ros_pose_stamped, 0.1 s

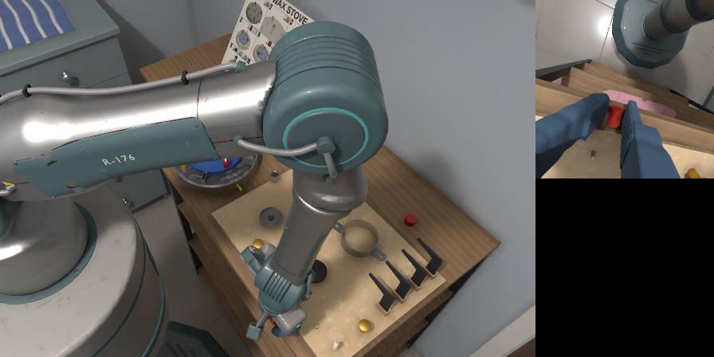R 294 -226 15, 2 15 -99, 8 99 15, 21. Camera 70 -460 893, 43 45 -78, 72 -69 -1
pose: {position: {x: 0.2943, y: -0.2260, z: 0.0154}, orientation: {x: 0.040, y: 0.996, z: 0.075, w: 0.005}}
gripper: {position: 0.0213}

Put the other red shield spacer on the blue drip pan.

pose: {position: {x: 0.2945, y: -0.2262, z: 0.0122}, orientation: {x: 0.041, y: 0.996, z: 0.075, w: 0.004}}
